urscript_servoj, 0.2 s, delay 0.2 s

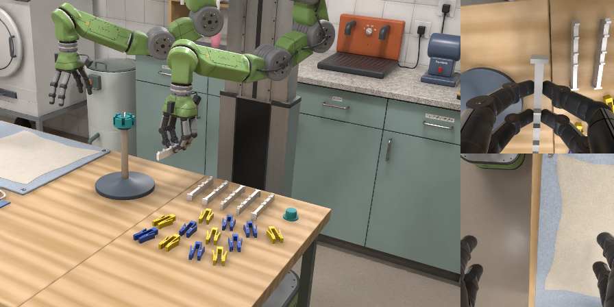R joints 46 -24 75 61 121 147 70, 346 -473 164, 0 0 -100, 100 7 0, 126, tips 18 -74 147, 18 74 147, -18 74 147, -18 -74 147. L joints -28 -23 75 52 42 -125 -25, 453 9 131, 9 -1 -100, 10 99 0, 3, tips 19 10 146, 18 -9 146, -18 -9 147, -18 10 147. Torso joints 841. Base. Camera 1740 828 741, -83 -42 -38, -47 88 5
servoj([0.8069, -0.4154, 1.3064, 1.0652, 2.1090, 2.5652, 1.2290]) # right
rq_move(0) # right
set_thumb([0.018, -0.074, 0.147]) # right
set_index([0.018, 0.074, 0.147]) # right
set_middle([-0.018, 0.074, 0.147]) # right
set_ring([-0.018, -0.074, 0.147]) # right
servoj([-0.4865, -0.3935, 1.3126, 0.9116, 0.7311, -2.1741, -0.4332]) # left
rq_move(249) # left
set_thumb([0.019, 0.010, 0.146]) # left
set_index([0.018, -0.009, 0.146]) # left
set_middle([-0.018, -0.009, 0.147]) # left
set_ring([-0.018, 0.010, 0.147]) # left
set_torso([0.841])
set_base([0.000, 0.000, 0.0000])

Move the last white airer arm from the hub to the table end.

servoj([0.8061, -0.4134, 1.3047, 1.0647, 2.1093, 2.5641, 1.2304]) # right
servoj([-0.4785, -0.4777, 1.1453, 0.9824, 0.5732, -1.9088, -0.4843]) # left
rq_move(255) # left
set_thumb([0.019, 0.001, 0.142]) # left
set_index([0.018, 0.005, 0.140]) # left
set_middle([-0.018, 0.005, 0.140]) # left
set_ring([-0.018, -0.005, 0.140]) # left
set_base([0.000, 0.000, -0.0001])
